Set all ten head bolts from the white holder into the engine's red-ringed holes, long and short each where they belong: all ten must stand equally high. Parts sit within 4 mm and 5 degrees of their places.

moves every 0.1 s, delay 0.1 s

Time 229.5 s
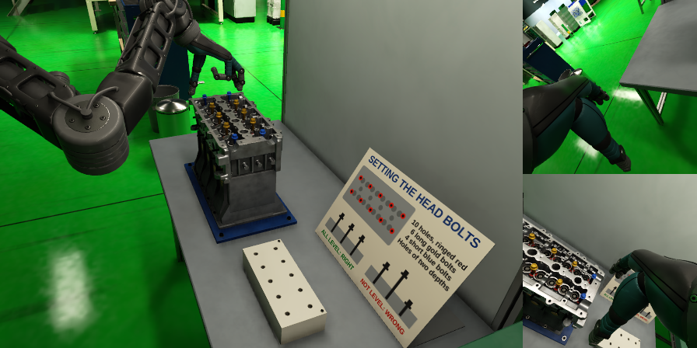C532 R469582483500600500593500537096t515488623i524606624m507606626r490540566e432569390 L348655572500600500469500405096t515512623i521394624m504394625r487393622e253599519

hold
hold
hold
hold
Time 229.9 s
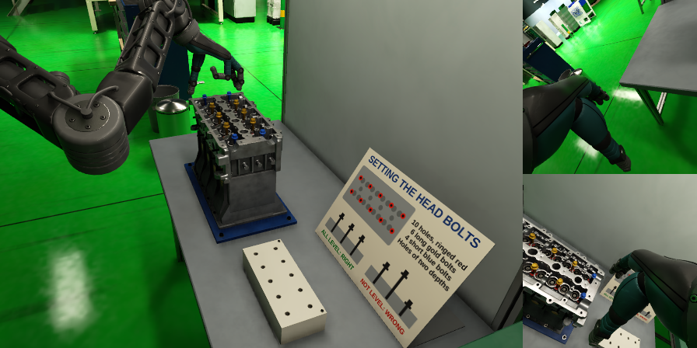C532 R469582483500600500593500537096t515488623i524606624m507606626r490540566e432568390 L348655572500600500469500405096t515512623i521394624m504394625r487393622e253599519

hold
hold
hold
hold
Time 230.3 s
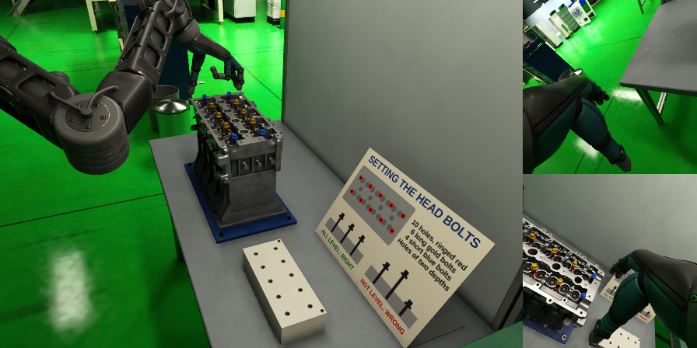C532 R469582483500600500593500537096t515488623i524606624m507606626r490540566e432568390 L348655572500600500469500405096t515512623i521394624m504394625r487393622e253599519

done
